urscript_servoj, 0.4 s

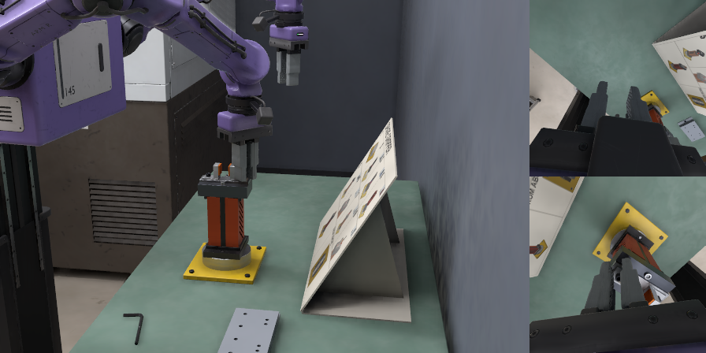R joints 120 7 53 95 103 69 87, 461 6 202, 0 0 -100, -60 -80 0, 14. L joints 147 65 40 109 78 106 -134, 459 338 331, 0 0 -100, 72 -69 0, 28. Torso joints 823. Base. Camera 838 -1147 593, -27 91 -31, 96 28 0
servoj([2.1010, 0.1298, 0.9215, 1.6666, 1.7962, 1.2069, 1.5156]) # right
rq_move(218) # right
servoj([2.5658, 1.1354, 0.7031, 1.9029, 1.3565, 1.8497, -2.3323]) # left
rq_move(179) # left
set_torso([0.823])
set_base([0.000, 0.000, 0.0000])

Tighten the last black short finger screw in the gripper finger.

servoj([2.0663, 0.1287, 0.9567, 1.6387, 1.7537, 1.2452, 0.9468]) # right
set_base([0.000, 0.000, -0.0001])
